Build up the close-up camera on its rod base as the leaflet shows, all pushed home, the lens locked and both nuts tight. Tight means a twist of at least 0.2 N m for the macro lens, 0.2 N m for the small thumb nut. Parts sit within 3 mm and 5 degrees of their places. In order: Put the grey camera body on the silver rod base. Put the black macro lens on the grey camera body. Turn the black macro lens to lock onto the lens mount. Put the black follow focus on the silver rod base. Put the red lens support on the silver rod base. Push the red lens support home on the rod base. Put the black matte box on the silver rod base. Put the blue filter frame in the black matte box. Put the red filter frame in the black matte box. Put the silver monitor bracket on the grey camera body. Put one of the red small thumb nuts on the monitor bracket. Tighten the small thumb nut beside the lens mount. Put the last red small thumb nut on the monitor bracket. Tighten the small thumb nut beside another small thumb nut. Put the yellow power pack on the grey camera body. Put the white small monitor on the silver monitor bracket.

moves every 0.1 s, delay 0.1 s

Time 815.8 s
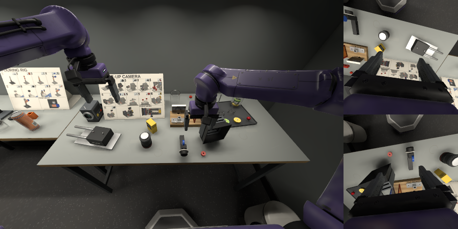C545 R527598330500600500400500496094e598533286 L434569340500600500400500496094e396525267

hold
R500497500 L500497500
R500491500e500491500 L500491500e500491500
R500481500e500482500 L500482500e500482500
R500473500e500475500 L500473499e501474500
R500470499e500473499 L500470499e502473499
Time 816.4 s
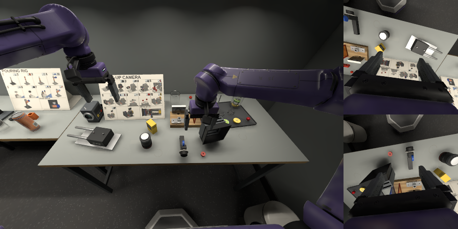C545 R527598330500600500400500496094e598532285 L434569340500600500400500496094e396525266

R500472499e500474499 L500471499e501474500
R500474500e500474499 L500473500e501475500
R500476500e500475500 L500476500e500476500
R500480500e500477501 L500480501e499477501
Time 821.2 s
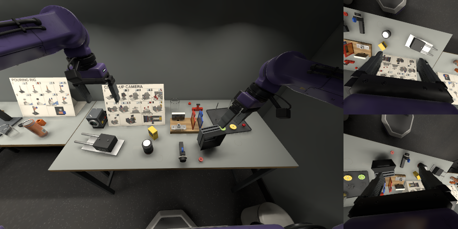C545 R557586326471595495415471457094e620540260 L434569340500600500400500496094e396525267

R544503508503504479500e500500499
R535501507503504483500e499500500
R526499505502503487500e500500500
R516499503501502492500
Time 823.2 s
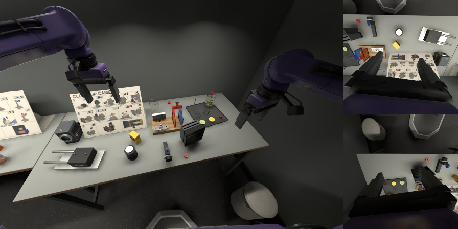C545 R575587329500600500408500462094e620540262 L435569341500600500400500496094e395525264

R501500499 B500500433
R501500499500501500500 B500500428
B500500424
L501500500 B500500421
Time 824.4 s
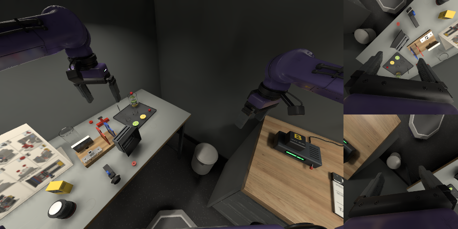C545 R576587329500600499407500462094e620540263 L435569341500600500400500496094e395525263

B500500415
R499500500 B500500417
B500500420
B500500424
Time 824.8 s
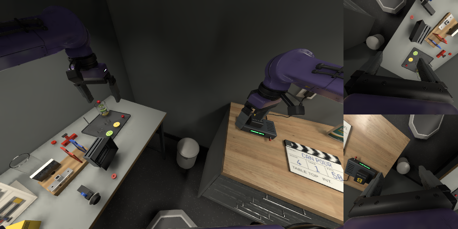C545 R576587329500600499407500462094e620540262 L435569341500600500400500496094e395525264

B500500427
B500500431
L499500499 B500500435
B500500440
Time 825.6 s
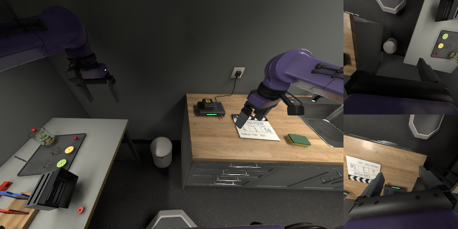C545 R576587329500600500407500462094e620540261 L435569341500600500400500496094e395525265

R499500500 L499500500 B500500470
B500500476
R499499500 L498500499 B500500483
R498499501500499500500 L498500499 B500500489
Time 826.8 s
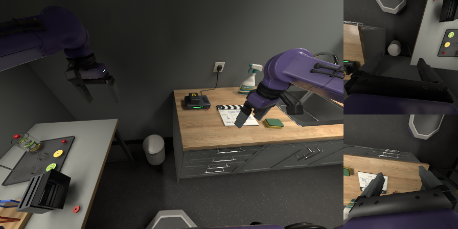C545 R575587329500600499408500462094e621540262 L434569340500600500400500496094e396525269

B441500500
B436500500
B432500500
B430500500
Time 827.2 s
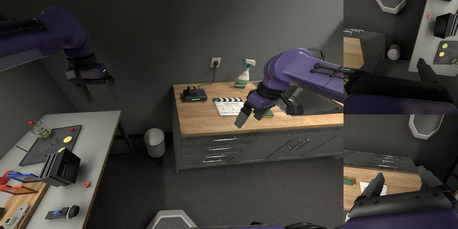C545 R575587329500600499408500462094e621540262 L434570340500600500400500496094e396525270

B428500500
B428500500
B429500501
B431500501
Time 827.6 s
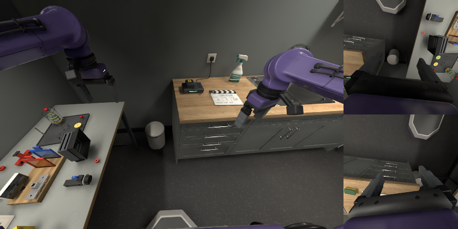C545 R575587329500600500408500462094e621540263 L434569341500600500400500496094e396525270

B434500500
B438500500
B443500500
B449500500
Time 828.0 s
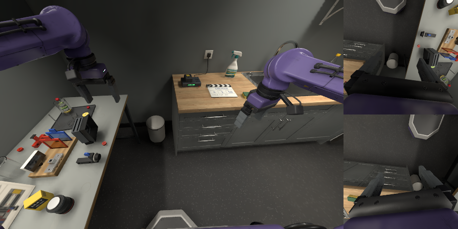C545 R575587329500600500408500462094e621540263 L434569341500600500400500496094e396525270

B457500500
R500501502 B465500500
B473500500
B481500500
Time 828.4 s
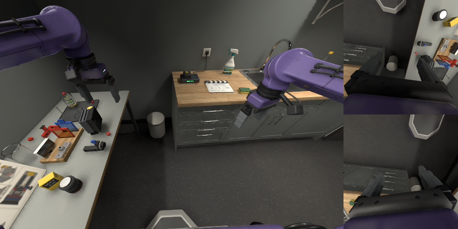C545 R575587329500600500408500462094e621540262 L434569341500600500400500496094e396525269

B490500500
B497500502
B500500508
B501500517
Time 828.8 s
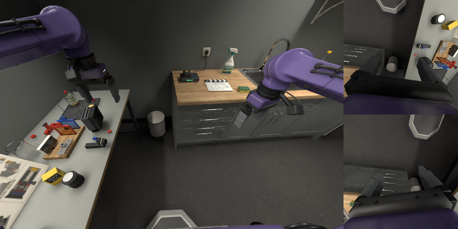C545 R575587329500600500408500462094e621540259 L434569341500600500400500496094e396525267

B501500526
R498499499 L498499498 B500500533
B500500541
B500500548
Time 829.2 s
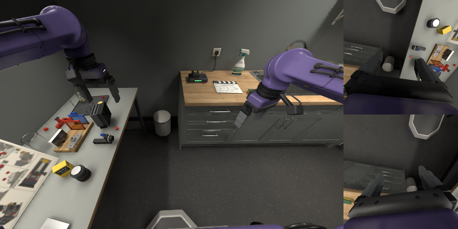C545 R575587329500600500408500462094e621540257 L434569340500600500400500496094e396525268

L499500500 B500500555
B500500561
R499500500 B500500567
L499500499 B500500572
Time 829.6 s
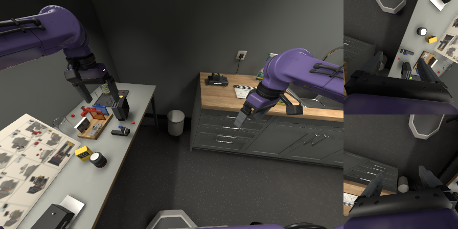C545 R575587329500600499408500462094e621540256 L434569340500600500400500496094e397525269

B500500576
L499500499 B500500579
B500500582
R500500500 B500500584
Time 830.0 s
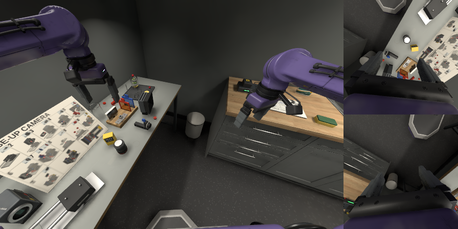C545 R575587329500600499408500462094e622539256 L434569340500600500400500496094e397525269

B500500585
B500500585
B500500585
B500500584
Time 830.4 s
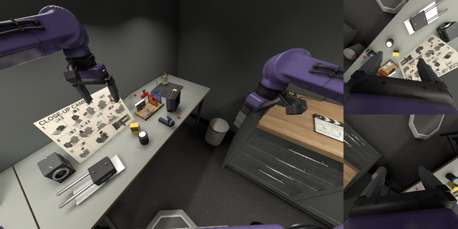C545 R575587329500600499408500462094e622539256 L434569340500600500400500496094e397525269

B500500581
B500500578
B500500574
B500500569
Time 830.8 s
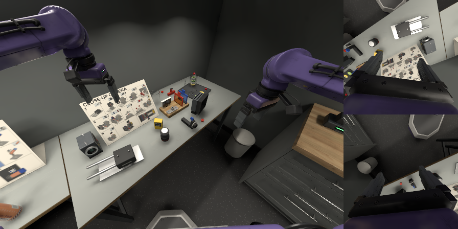C545 R575587329500600499408500462094e622539256 L434569340500600500400500496094e397525269

B500500563
B500500558
B500500552
B500500544
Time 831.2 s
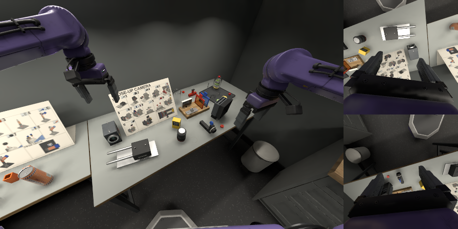C545 R575587329500600499408500462094e621539257 L434569340500600500400500496094e397525268

L501500500 B500500536
R501500499 B500500528
B500500521
R502500499 B500500512
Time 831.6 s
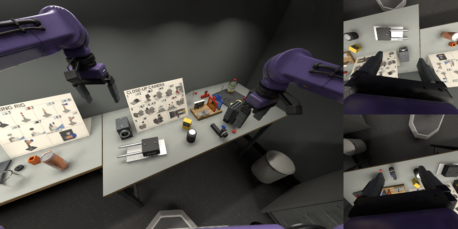C545 R575587329500600500408500462094e621539259 L434569340500600500400500496094e396525267

L502499501
hold
hold
hold
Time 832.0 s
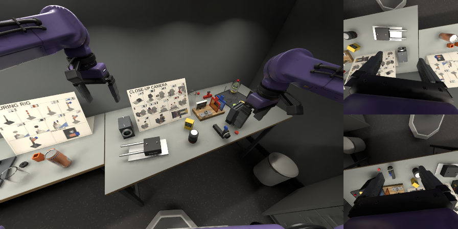C545 R575587329500600500408500462094e621540259 L434569341500600500400500496094e396525267

hold
L499501499
hold
hold
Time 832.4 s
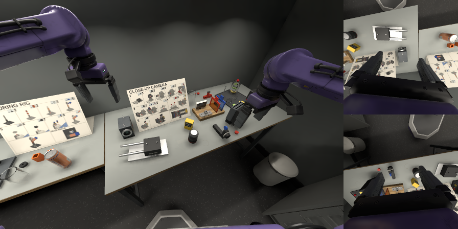C545 R575587329500600500408500462094e621540259 L434569341500600500400500496094e396525267

hold
L498512507501498501500
L495526515503496501500
L490545526505493502500
L488558533507491502500e492520518
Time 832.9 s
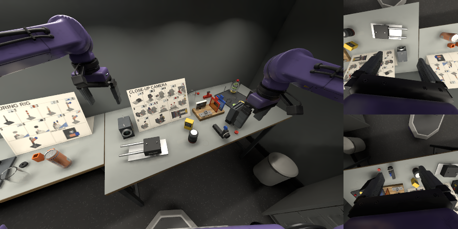C545 R575587329500600500408500462094e621540260 L433575344499600502400499492094e395526268

L486566538508490502500e493524522
L486569539509490502500e495525523
L486569539509490502500e499525524
L487569538509490501500e502525525
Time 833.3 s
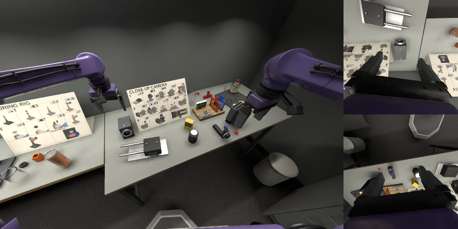C545 R575587329500600500408500462094e621540259 L428598357495599510402497480094e394533275

L487569537510490501500e504526525
L487568535510491501500e506527525
L489559528508492501500e506524521
L492545520507494500500e505519516
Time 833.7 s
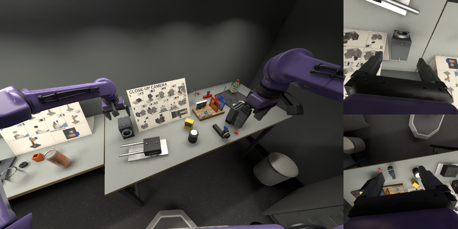C545 R575587329500600500408500462094e621540259 L424623370492598520405498468094e396543285

L496526511e503511509
Le501505503
hold
hold
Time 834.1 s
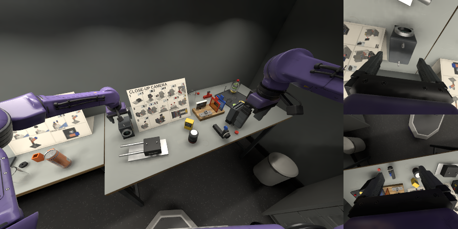C545 R575587329500600500408500462094e621540259 L422632374491597524407500464094e397548289

hold
L499508502500499501500
L498518505
L496536510
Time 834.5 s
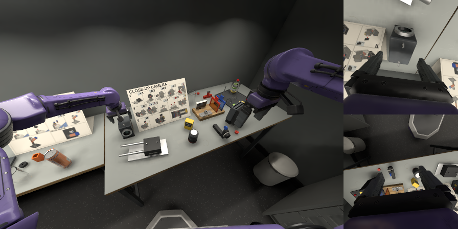C545 R575587329500600500408500462094e621540259 L422634374490597524407500464094e397548289

L496548513e507529517
L495546511
L497532508
L498515504
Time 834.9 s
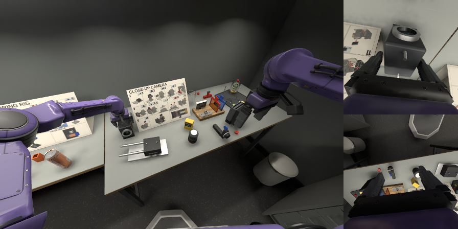C545 R575587329500600500408500462094e621540259 L421649378490597523407499463094e400556294

hold
L500500499501500500500
hold
hold
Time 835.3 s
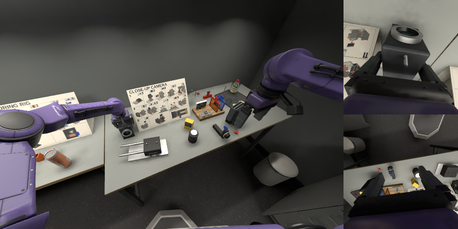C545 R575587329500600500408500462094e621540259 L420651379490597524407499464094e401559296

L500500500500500500460
L500500500500500500460
L500500500500500500460
L500500500500500500490
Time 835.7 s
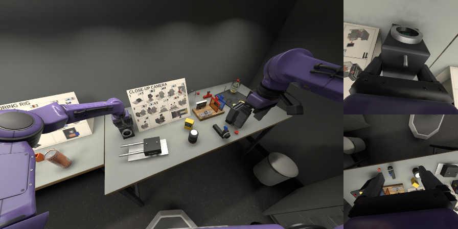C545 R575587329500600500408500462094e621540259 L420651379490597524407500464080e401558296

L500500500500500500490
L500500500500500500490
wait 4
L500490500
L500479499500501500500
L497465493499507500500
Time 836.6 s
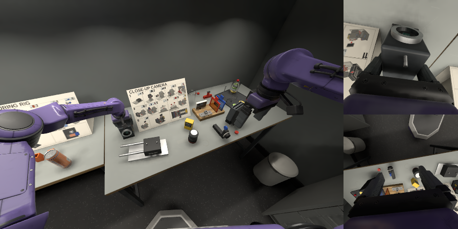C545 R575587329500600499408500462094e621540259 L420651378490597524407499464080e401558295

L495456483498514500500
L492449469496524500500e467482467
L493448458495532500500
L501450452495537500500
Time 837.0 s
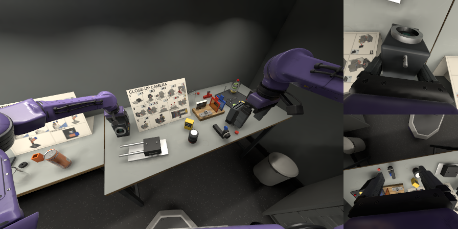C545 R575587329500600499408500462094e621540259 L418636371495597522401498483080e394552288

L514455452496539500500
L532461457497539500500e481495473
L547467463497539499500
L558475471498539499500
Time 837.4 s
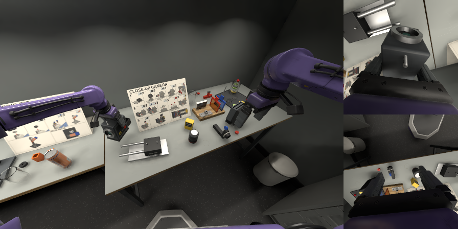C545 R575587329500600499408500462094e621540259 L424621355504598518405499531080e383548275

L564482477499539498500
L568489482500540497500e514498517
L569495485501540496500
L569503487502539496500
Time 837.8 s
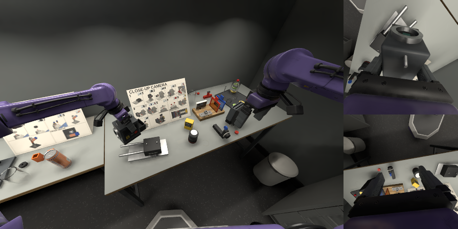C545 R575587329500600499408500462094e621540259 L446616347514598512431501572080e385547276

L566509489503538496500
L555517491503534496500e519515526
L540522493503528496500
L522523496502517497500
